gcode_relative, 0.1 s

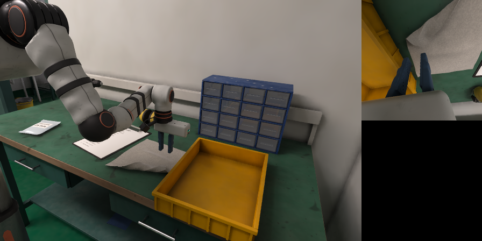R 343 -338 915, -1 1 -100, -5 100 1, 28. Camera -260 -701 1329, 83 40 -39, 45 -89 4

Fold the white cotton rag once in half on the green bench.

G91 G1 X-4.0 Y0.5 Z-2.3 A0.2 B-0.1 C8.2 S41.3
